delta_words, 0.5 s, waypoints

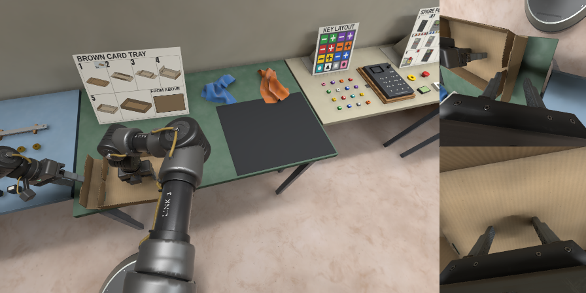R -275 811 286, 0 100 0, 97 0 24, 80. L -483 723 246, 45 89 7, -88 46 -14, 47. Base. Camera 1606, 4 88 48, 100 -4 0

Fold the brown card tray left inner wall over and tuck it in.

R down 5 tipaway 0 L left 23 down 6 near 3 tipaway 3 tipright 20 B500500500
